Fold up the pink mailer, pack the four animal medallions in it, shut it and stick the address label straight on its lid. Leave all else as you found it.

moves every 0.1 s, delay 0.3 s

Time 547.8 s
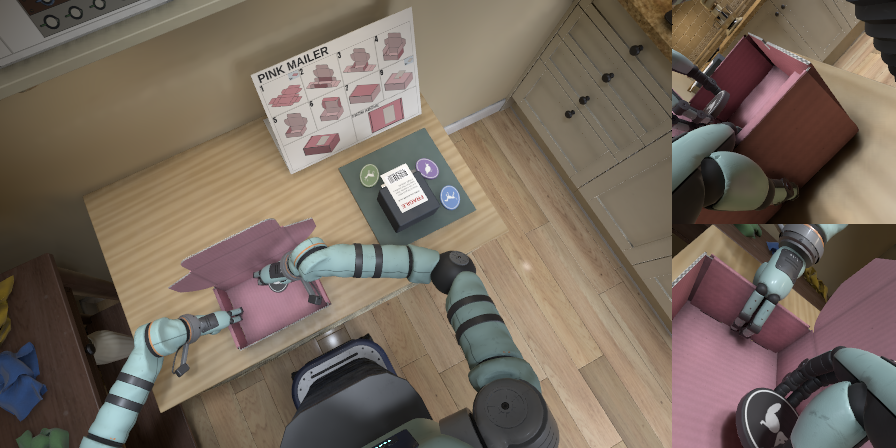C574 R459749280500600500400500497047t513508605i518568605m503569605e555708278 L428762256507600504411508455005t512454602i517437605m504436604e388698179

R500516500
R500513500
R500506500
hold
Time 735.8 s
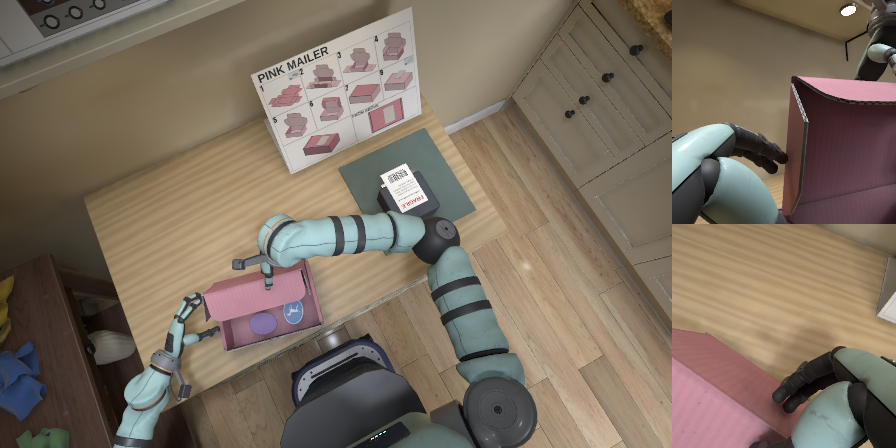C574 R458716278485577438479559578036t513515604i518563606m504564606e543688291 L422738260570550552523553419073t513503605i518418606m504418605e391715148

R502501499499500500500 L500498493496500499500
R502501499 L501498493496500499500
Rt500512498 L501498493496500499500
Rt500513498 L501498493496500499500
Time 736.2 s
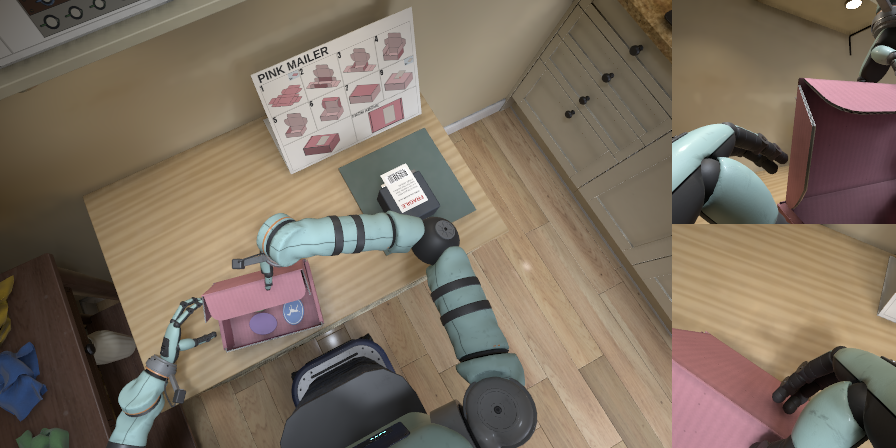C574 R458716278486577437479559578036t512515605i518563606m503563605e542688291 L420737257570551549524548416073t513503605i518418606m504418605e389710146

L501498493495500499500
Rt501513497 L501497493495501499500
L502497493496501499500
Rm500495499 L504498494496500499500
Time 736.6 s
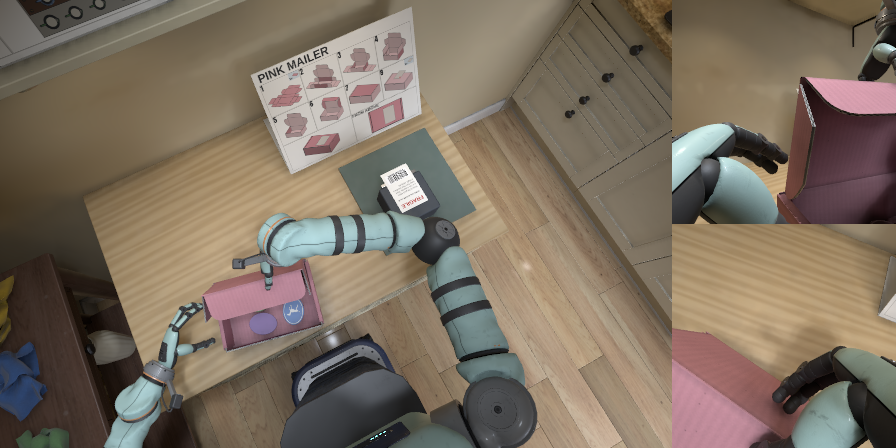C574 R458716278485577437479559578036t512515605i518563606m503563605e543689291 L420737254571553546525543413073t513503605i518418606m504418605e387706144

L506498495496500499500
L508498497
Rt501513498 L511498500499500500500
Rm499494499 L511498501
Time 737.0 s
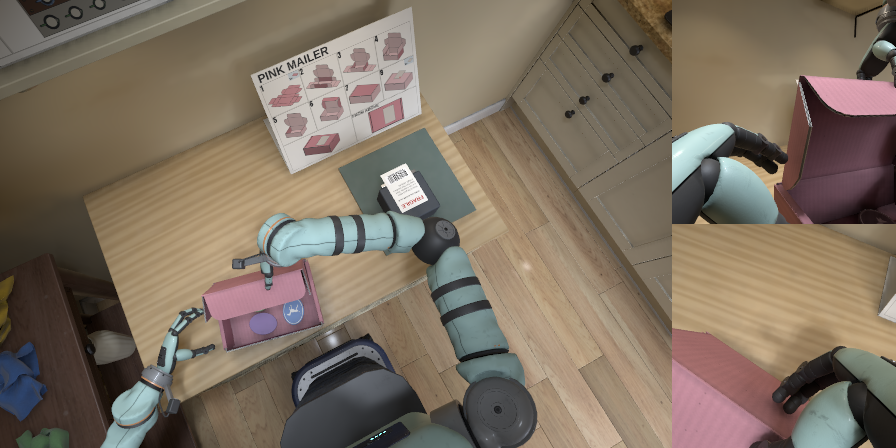C574 R458716278485577437479559578035t512515604i518563606m503563605e543689291 L421737251572555542525536410073t513503605i518418606m504418605e386700143

L509498502
L506498501
hold
Rt501514498 L502498500
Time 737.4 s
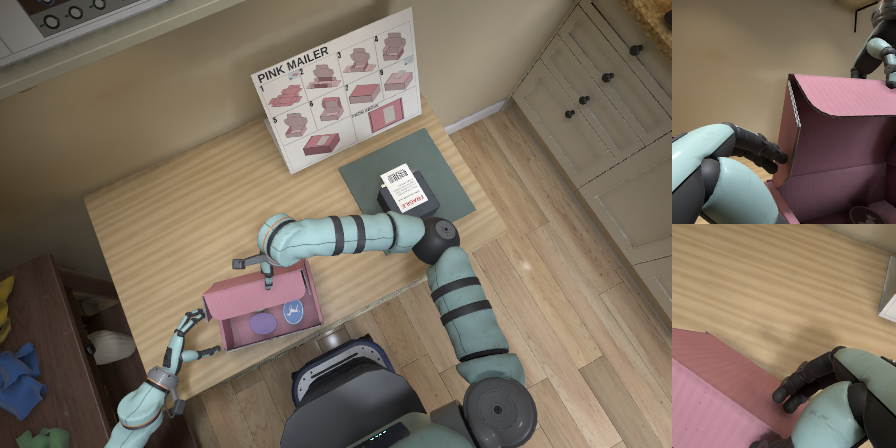C574 R458716278485577437479559578035t513515604i518563606m504563605e543689291 L424737251572555541526534410073t513503605i518418606m504418605e385699144

hold
Li500500499
hold
Rt501513497m500493499
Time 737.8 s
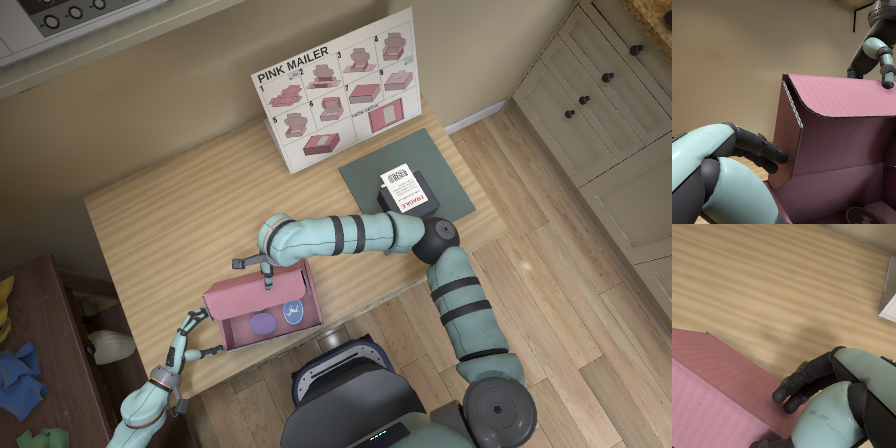C574 R458716278485577437479559578035t513515604i518563606m503563605e543689291 L426737251572555541526534409073t513503605i518418606m504418605e385699144

hold
R502501498500500500500
R502502497501500500500
R503503495503500500500m500493500 Li500499501
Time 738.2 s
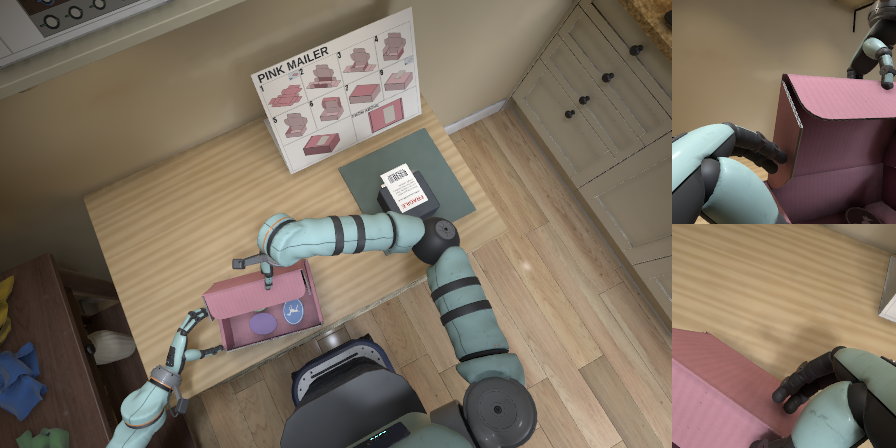C574 R458716278485577437478559578035t513516605i518563606m503563605e543689290 L426737251572555541525534409073t513503605i518418605m504418605e385699144

R503503494504500501500
R503503494504501501500
R503503494503501501500
R503503494503500501500
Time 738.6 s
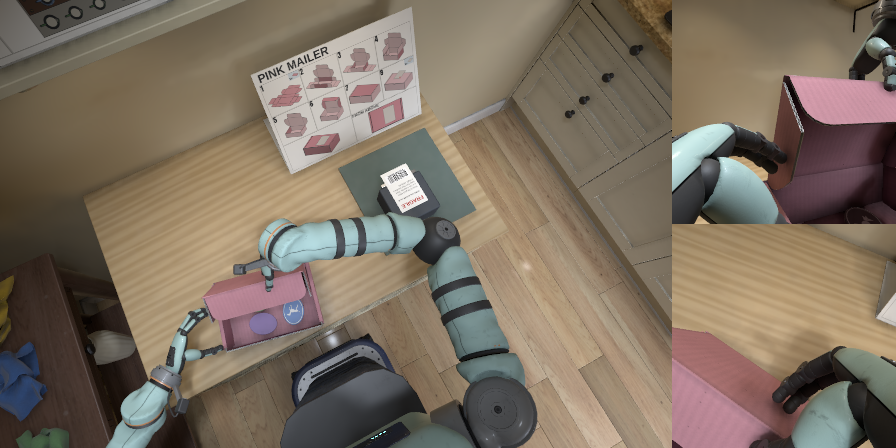C574 R458717277485579441478556580034t513516604i518563606m504563605e543689291 L426737251572555541525534409073t513503605i518417605m504418605e385699144

R503504494504500501500 Li500501500
R504504493504500501500m499493499
R504504493504500501500m499494499 Li501501500
R504504494504500501500
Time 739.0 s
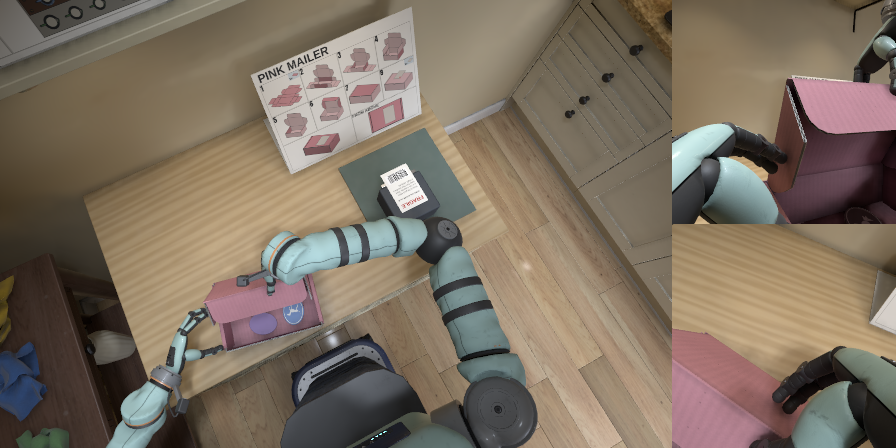C574 R459718275483583446477550584034t513516604i518563606m504563606e544689291 L426737251572555541525534409073t513503605i517417606m504418605e385699144

R504504495503500501500
R504504495503500501500
R504504494504500501500 Li500499499
R504505494504501501500
